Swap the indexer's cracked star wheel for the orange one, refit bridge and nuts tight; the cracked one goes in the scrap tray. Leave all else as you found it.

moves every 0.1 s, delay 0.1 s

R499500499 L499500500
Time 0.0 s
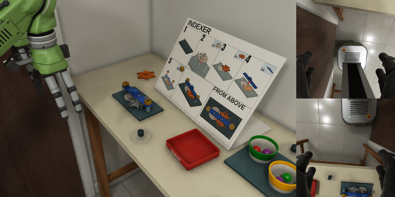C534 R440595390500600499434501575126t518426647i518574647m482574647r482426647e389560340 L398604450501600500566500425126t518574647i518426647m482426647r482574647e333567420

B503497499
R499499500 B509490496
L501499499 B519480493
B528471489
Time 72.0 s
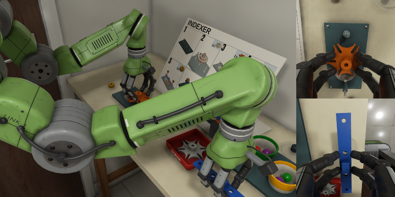C534 R539619341500600500418500443018t518483645i518516645m482517645r482483645e464574333 L490631449501600499418500443037t519525647i518473647m482474647r482527647e420586422

L499504500t499491497r500484495
L499504500
L498504500
L498504500
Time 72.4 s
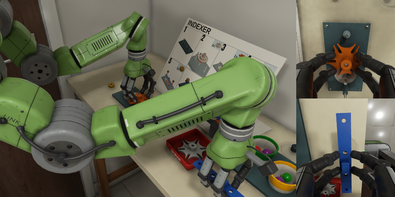C534 R539619341500600500418500443018t518483645i518516645m482517645r482483645e464574333 L490633449501600499418500443037t519525646i518472647m482474647r482527647e419586422

L498505500
L498505500t499490497i500518495m500516495r500483495
L499504500t499488496i500520494m500518494r500481494
L499503500t499490497i500518495m500516495r500483495
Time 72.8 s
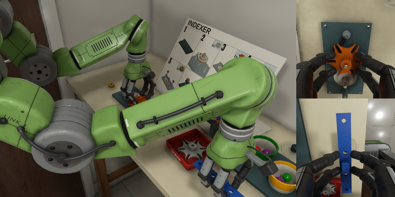C534 R539619341500600500418500443018t518483645i518516645m482517645r482483645e464574333 L490635449501600499418500443037t519525646i518472647m482474647r482527647e419586422

Lt499491497i500516495m500514495r500485495
hold
hold
Lm500514496
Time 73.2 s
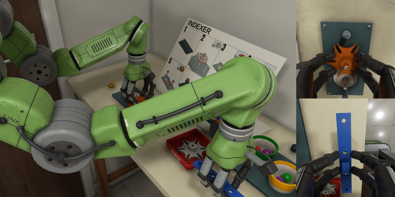C534 R539619341500600500418500443018t518483645i518516645m482517645r482483645e464574333 L490635449501600499418500443037t519525646i518472647m482474646r482527647e419586422

hold
Lt499495498i500510497m500509497r500490497
Lt499502500i500501499m500500499r500499499
L498498500t499507500i500495500m500494500r500505500
R498499502 L498495499t499508501i500494500m500492501r500506500
R493499513 L498485499i500494500r500506500
R486500528 L497474501i500497500m500497500
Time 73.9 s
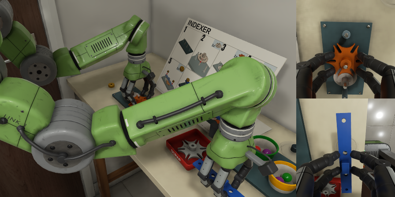C534 R539619342500600500418500443018t518483645i518516645m482517645r482483645e464575333 L489634449501600499418500443048t518532647i518468647m482468647r482532647e419586422

R480501540 L491468509500498500500r500501500
R476502547 L482469519500497501500
R474502550 L470479529500496501500
R473501550 L462490534500495500500
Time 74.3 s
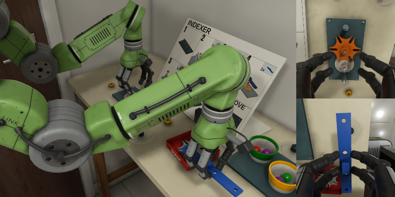C534 R531620360501600499418500443018t518483645i518516645m482517645r482483645e460576336 L485621454501600499419500441051t518534647i518467647m482467646r482534646e418584424

R474501550 L458496537500494500500
R474502549 L458496538500494501500
R475501549 L459496537500494501500
R475500548 L460496535501492501500
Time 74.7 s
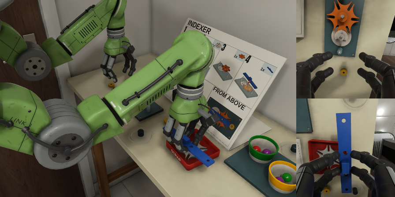C534 R521621381501600499418500443018t518483645i518516645m482517645r482483645e460578339 L468619470501600498425500434051t518534647i518467647m482467646r482533646e410584426

R475499549 L460496535501482501500
R475500549 L460497534500471501500
R476501550 L465499528500466501500
R476501550 L473500520501468501500
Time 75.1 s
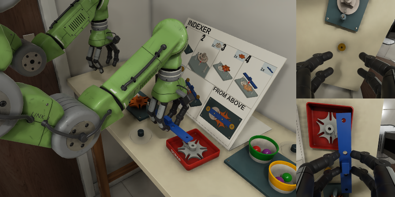C534 R511621402501600499418500443018t518483645i518516645m482517645r482483645e462578348 L452618484501600499448499414051t518534647i518467647m482467646r482533646e406582429

R476501550 L485500510501480501500
R476501549
R476501549 L499499499
R476502548
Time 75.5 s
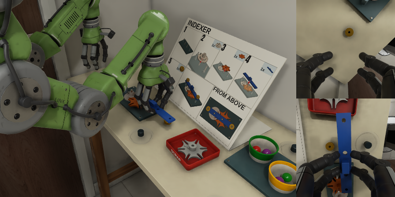C534 R501622424501600499418500443018t518483645i518516645m482517645r482483645e464576361 L447618489501600499470500405051t518534647i518467647m482467646r482533646e405583430

R475501548 L500499499
R476501548
R478503544
R481506537
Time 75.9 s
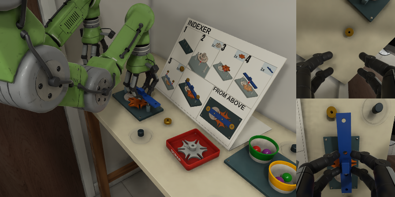C534 R491624444501600499418500443018t518483645i518516645m482517645r482483645e464572375 L447618489501600500470500405051t518534647i518467647m482467646r482533646e405582430

R488508522
R496508507
R500506499
hold
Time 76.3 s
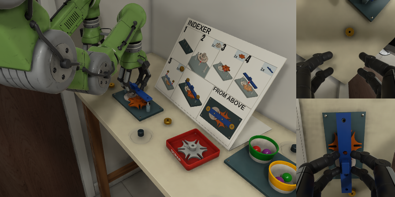C534 R487627453500600499418500443018t518483645i518516645m482517645r482483645e464571380 L447618489501600499470500405051t518534647i518467647m482467646r482533646e405582430

hold
hold
hold
hold
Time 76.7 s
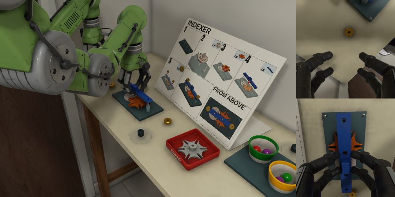C534 R487628453500600500418500443018t518483645i518516645m482517645r482483645e464571379 L447618489501600499470500405051t518534647i518467647m482467646r482533646e405582430

R501499498 L500499498
L501499498
hold
hold
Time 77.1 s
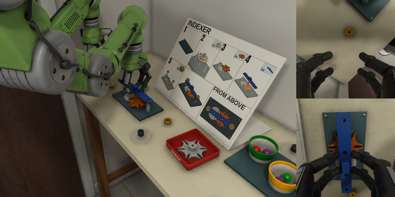C534 R487628453500600500418500443018t518483645i518516645m482517645r482483645e464571379 L447618489501600499470500405051t518534647i518467647m482467646r482533646e405583430

hold
hold
R500500499500501500500
R500501499 L500498498
R499502499
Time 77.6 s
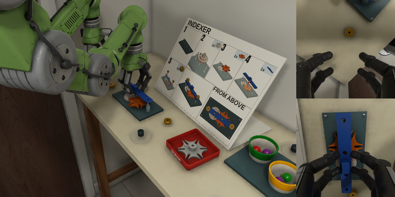C534 R488628453500600500417500444018t518483645i518516645m482517645r482483645e464571379 L447618489501600499470500405051t518534647i518467647m482467646r482533646e405582430

R499502499
R500502499
R500501498
R500501498
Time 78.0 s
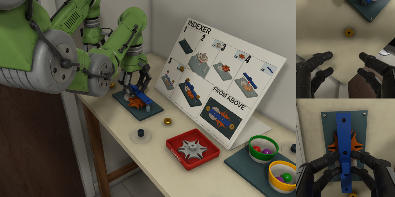C534 R487629453500600500417500444018t518483645i518516645m482517645r482483645e464571379 L447618489501600499470500405051t518534647i518467647m482467646r482533646e405582430

R499502498
R500502499
R500502499
R500503499
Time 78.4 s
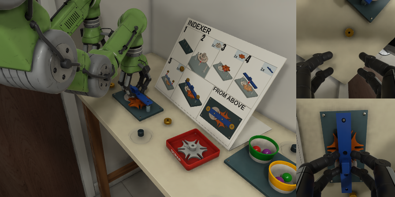C534 R487630453500600500417500444018t518483645i518516645m482517645r482483645e464571379 L447618489501600499470500405051t518534647i518467647m482467646r482533646e405582430

R500505498
R500505499
R500504499
R500502499
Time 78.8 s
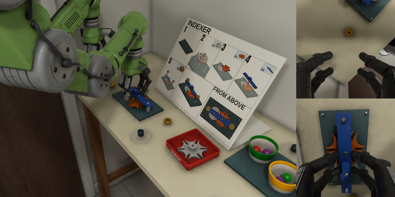C534 R487633453500600499417500444018t518483645i518517645m482517645r482483645e464571379 L447618489501600499470500405051t518534647i518467647m482467646r482533646e405582430

hold
hold
hold
Rt500509496i500484493m500486495r500515494 Lt500494500i500505500m500505500r500495500
Rt500499500i500499500m500499500r500501500
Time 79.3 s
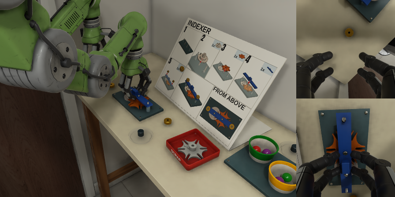C534 R487633453500600500417500444018t518483645i518517645m482517645r482483645e464571379 L447618488501600499470500405050t518533647i518467647m482467646r482533646e405582430

Ri500501500m500501500r500499500 Lt500494500i500505500m500505500r500495500
Rt500499500i500501500m500501500r500499500 Lt500496500i500505500m500505500r500495500
Rt500498500i500501500m500501500r500498500 Lt500493498i500508498m500508498r500492498
Rt500497500i500502500m500502500r500498500 Lt500499500i500502500m500502500r500498500
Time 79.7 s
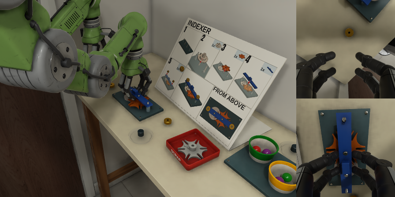C534 R487633453500600500417500444023t518480645i518519646m482520646r482481645e464572379 L447618489501600499470500405035t518525647i518474646m482474646r482526646e405582430

Rt500491500i500510500m500510500r500491500
Rt500489501i500514501m500513501r500488501
Rt500491501i500511501 Lt500501500
Rt500495501r500493501
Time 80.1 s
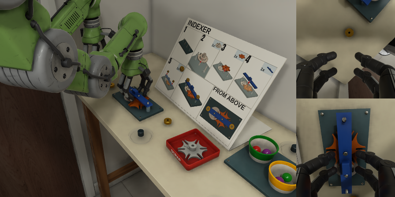C534 R487633453500600500417500444045t518470646i518531646m482531646r482470646e464572379 L447618489501600499470500405035t518526647i518474646m482475646r482526646e405582430

hold
hold
R499499499t500499500
R499498499
hold
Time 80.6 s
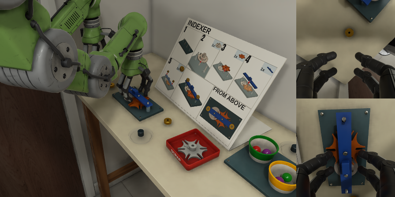C534 R487633453500600500417500444049t518467647i518532647m482533647r482467646e464572379 L447618489501600499470500405036t518526647i518474647m482474646r482526646e405582430

R500498498
R500491498
R501479499
R503474494501490500500 L500500498
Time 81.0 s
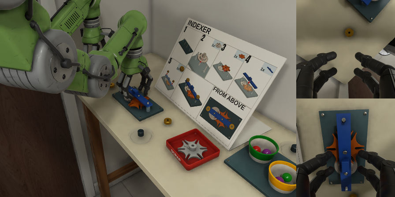C534 R487629453500600500417500444049t518467647i518532647m482533647r482467646e464571379 L447618489501600499470500405036t518526647i518474647m482474646r482526646e405582430

R506478484501472500500 L501501497
R511485475500456501500 L503503496501500501500
R515493471500447502500e503501491 L505505495501500502500e502498499
R518498470500443502500 L507507495501500503500
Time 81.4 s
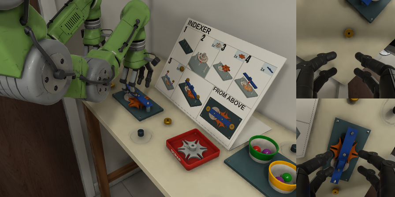C534 R492622443498600501470500405049t518467647i518532647m482533647r482467646e465572373 L448620487499600500470500405036t518526647i518474647m482474646r482526646e406583429

R519499469500442502500 L508509495501500503500
R520499468500442502500 L508510495501500503500
R523498469499442502500 L508509494501500504500
R525499470499442501500 L508508494502500504500
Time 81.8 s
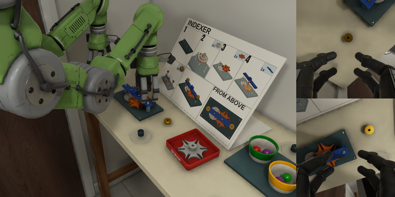C534 R501622431495600498551501414049t518467647i518532647m482533647r482467646e467571365 L452625486493600501470499405036t518526647i518474647m482474646r482526646e408583429

R526499472499443501500 L509508494502500503500
R527500473498443501500 L508508494501500503500
R528500475498442500500 L507507495501500503500
R523508481498453500500e505491495 L506505496501500502500e503501501
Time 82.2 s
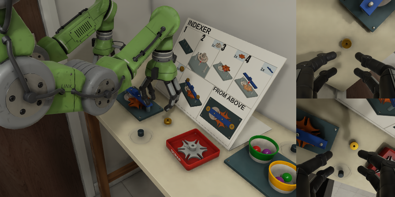C534 R511622421497600494596501470049t518467647i518532647m482533647r482467646e469568361 L455628484489599503470500405036t518526647i518474647m482474646r482526646e410584429

R513521489499472500500 L504504496
R505523494499487500500
R501512498 L500500499
R499502499
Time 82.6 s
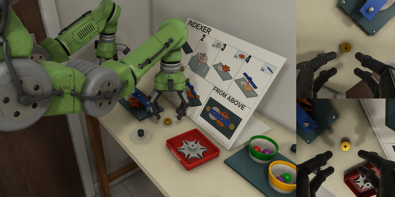C534 R515629418499600492600501497049t518467647i518532647m482533647r482467646e470568360 L456629483488599503470500405036t518526647i518474647m482474646r482526646e410584429

hold
hold
hold
R500513500t500503500i500497500m500497500r500503500 L499513499
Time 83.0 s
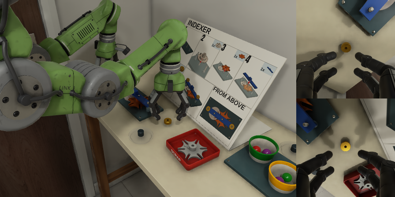C534 R514629418499600492600501497049t518467647i518532647m482533647r482467646e470568360 L456629483488599503470500405036t518526647i518474647m482474646r482526646e410584429

R500526500t500505500i500495500m500495500r500505500 L499526499
R500526500t500505500i500495500m500495500 L499526499
R500517500t500505500i500495500m500495500r500505500 L500517499
R499508499t500503499i500495499m500495499r500505499 L499508498
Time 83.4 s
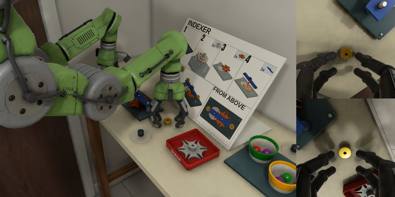C534 R515639418499600492600501497039t518472647i518527647m482528647r482472646e470571360 L456639483488599503470499405036t518526647i518474647m482474646r482526646e409586428

Rt500511497i500485496m500485496r500515496
Rt500502500i500497500m500497500r500503500
Rt500498501i500503501m500503501r500498501
Ri500507502
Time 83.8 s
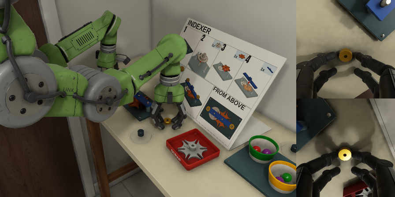C534 R515639418499600492600501497029t518477646i518521646m482522646r482478646e470571360 L456639483488599503470500405036t518526647i518474647m482474646r482526646e409586428

Rt500502501i500499501m500499501r500501501 Lt500497500i500503500m500502500r500498500
R499500499t500509500i500496500m500496500r500504500 Lt500491500i500508500m500508500r500492500
R499500499t500505500i500496500 L499500499t500498500i500502500m500502500r500498500
Rt500506500i500495500m500495500r500505500 Lt500495498i500508498m500508498r500492498
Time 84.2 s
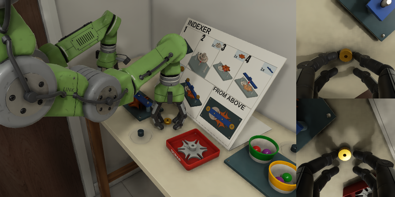C534 R515639418499600492600501497024t518481647i518521646m482521646r482479646e470571360 L456639483488599503470500405026t518520647i518479647m482479646r482521646e409586428

Rt500504500i500495500m500495500r500504500 L499500499500500501500t500492497i500513496m500513496r500487496
Rt500501500i500501500r500504500 Lt500490497i500514496m500514496r500486496
Rt500503498i500496498m500498499r500502499
Rt500507497i500490496m500494497r500507497 Lt500491498
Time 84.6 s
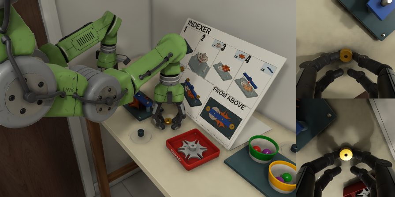C534 R514639418499600492600501497023t518482647i518521647m482516646r482484646e470571360 L456639483487599503470499405021t518518646i518482646m482492643r482509643e409586428

Rt500510496i500485495m500489495r500511495 Lt500491497i500512496
Ri500485495m500490496r500510496
Rt500510497 Lt500491497i500513496m500502500r500498500
Ri500486496
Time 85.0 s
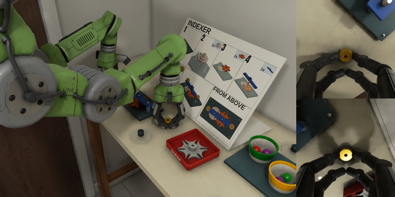C534 R514639418499600492600501497020t518483646i518519646m482507642r482493642e470571360 L456639483487599503470499405021t518518646i518482646m482493642r482507642e409586428

Rr500502500
Rt500510496m500498500 L500500499m500501499
L500499499
R499496499 L500496499
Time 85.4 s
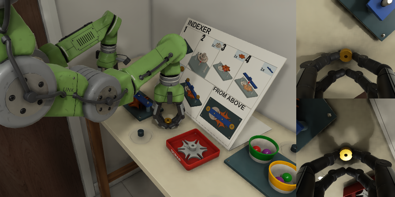C534 R514639418499600492600501497020t518483646i518519646m482507643r482493643e470571360 L456639483487599503470499405021t518518646i518482646m482493642r482507643e409586428

R500490499 L500491499
R500478499 L500479499
R498468500 L502469497
R488466508500499500500 L511468488500499500500
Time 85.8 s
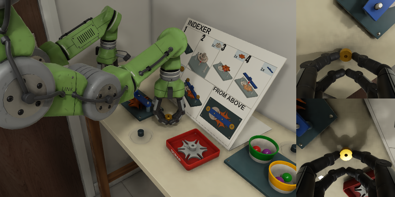C534 R514629419499600493600501497020t518483646i518519646m482507643r482493643e470569360 L457630482488599504470500405021t518518646i518482646m482493642r482507643e410585428

R477471517500498500500 L521473479500498500500
R469484524500497500500 L529483473500497500500
R466495527500497500500 L533493472500496500500
R472502523500494500500 L528500477500494500500
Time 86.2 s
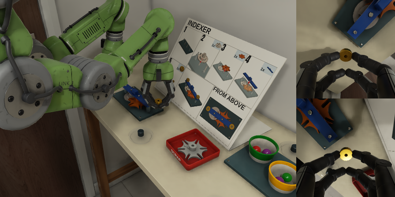C534 R503624428500600492600500501020t518483646i518519646m482507643r482493643e467566364 L467624473487599504474500403021t518518646i518482646m482493642r482507643e415582428

R482504516500492501500 L518503483499492500500
R491504508500492501500 L508503490499492500500
R497503501501494500500 L502502495500494499500
R499501498501497500500
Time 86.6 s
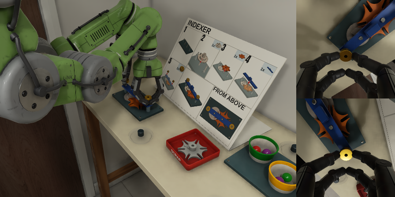C534 R498626432500600492599501511020t518483646i518519646m482507643r482493643e465566367 L472626468487599502484500401021t518518646i518482646m482493642r482507643e418582427

hold
hold
hold
R500502499 L500501500
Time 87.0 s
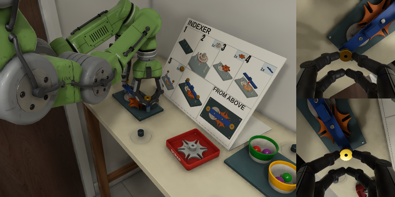C534 R498626432500600492599501512020t518483646i518519646m482507643r482493643e465566367 L472626468487599502485500401021t518518646i518482646m482493642r482507643e417583427

R499504499 L500503500
R499504499 L499504499
R499503499 L499503499
R499503499 L498502499
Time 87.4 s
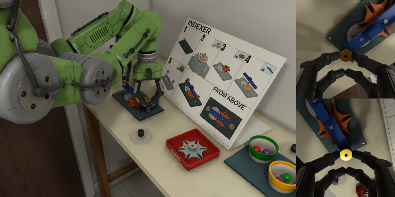C534 R498628432500600492599501512020t518483646i518519646m482507643r482493643e465567367 L472627468488599502485500401020t518518646i518482646m482493642r482507643e417583427

R500502499 L498503499
R500501499
hold
hold
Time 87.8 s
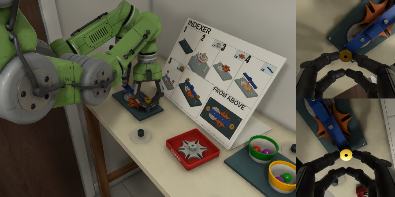C534 R498628432500600493599501512020t518484646i518520646m482507643r482493643e466567367 L472628468488599502485500401020t518518646i518482646m482493642r482507643e417583427

L499498498
L499494498
hold
R499500499 L500497499
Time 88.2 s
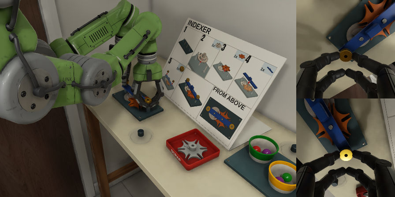C534 R498628432500600493599501512020t518483646i518519646m482507643r482493643e465567367 L472626468488599502485500401021t518518646i518482646m482493642r482507643e417583427

hold
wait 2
L499500499
L499501498
L499502498
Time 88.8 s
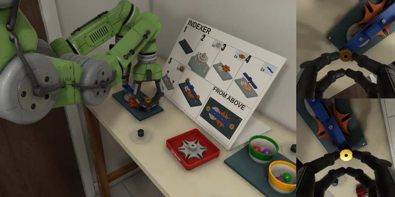C534 R498628432500600493599501512020t518483646i518519646m482507643r482493643e465567367 L472627468487599502485500401021t518518646i518482646m482493642r482507643e417583427

L500503499
hold
L499501499
L499500499
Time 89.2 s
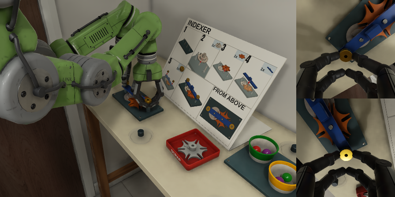C534 R498628432500600493599501512020t518483646i518519646m482507643r482493643e465567367 L472628468487599502485500401021t518518646i518482646m482493642r482507643e417583427

hold
hold
R498500499500514500500t500510496i500482493m500496498r500504498 L500500501500514500500t500489496i500515494m500503499r500497498
R496500499500529500500t500511496i500481492m500495497r500505497 L501500503500529500500t500488495i500517493m500505498r500496497
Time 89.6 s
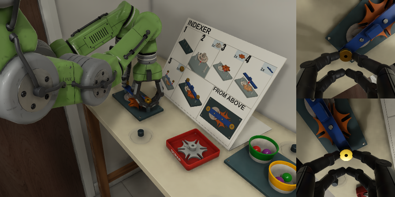C534 R498628432500600493600501510020t518483646i518519646m482507643r482493643e465567367 L472628468487599502483500402021t518518646i518482646m482493642r482507643e417584427

R494500500500543500500m500494497 L502500504500543500500r500495497
R493500501500552500500t500512496r500505498 L503499505500552500500r500496498
R493500503500556500500m500495498 L505499504500556500500
R494500504500557500500i500482493 L506500503500557500500
